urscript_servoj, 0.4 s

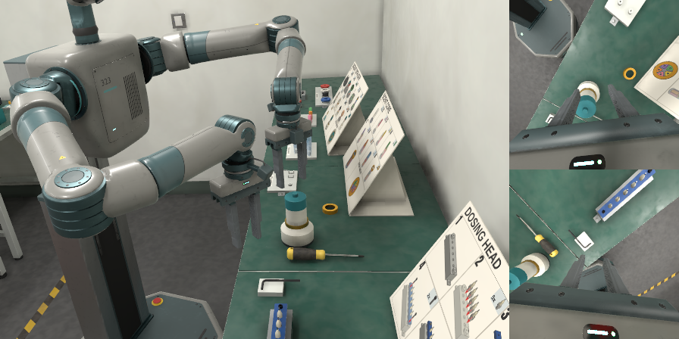R joints 78 43 -82 112 -98 93 -78, 562 -206 168, 0 0 -100, -55 -84 0, 44. L joints 96 28 -107 106 91 -75 -136, 574 102 165, 0 0 -100, 55 83 0, 69. Torso joints 766. Base. Camera 958 -1025 780, -36 82 -44, 93 36 -9
servoj([1.3666, 0.7460, -1.4350, 1.9497, -1.7161, 1.6168, -1.3696]) # right
rq_move(167) # right
servoj([1.6736, 0.4899, -1.8637, 1.8481, 1.5849, -1.3050, -2.3803]) # left
rq_move(118) # left
set_torso([0.766])
set_base([0.000, 0.000, 0.0000])

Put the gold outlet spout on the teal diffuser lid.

servoj([1.3649, 0.7452, -1.4364, 1.9482, -1.7187, 1.6156, -1.3701]) # right
servoj([1.6679, 0.7465, -1.9353, 2.0599, 1.4915, -1.2696, -2.0041]) # left
rq_move(172) # left
set_torso([0.767])
set_base([0.000, 0.000, -0.0003])
